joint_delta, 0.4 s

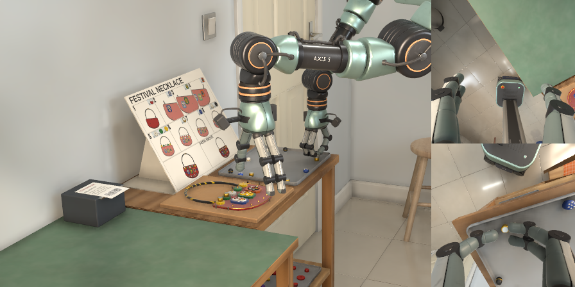R joints -53 47 90 47 -37 -23, 91 -493 20, 0 1 -100, 92 39 0, 14, tips 0 -16 130, 12 15 131, -12 15 131. L joints 41 -11 58 -9 -99 96, 614 134 243, 0 0 -100, 0 -100 0, 126, tips 0 75 145, 12 -74 147, -12 -74 147. Torso joints 945. Base. Camera 1195 1283 699, -38 -88 -29, -91 41 -4

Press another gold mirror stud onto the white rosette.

R535465463497491459501t500500500i500500500m500500500 B500500500
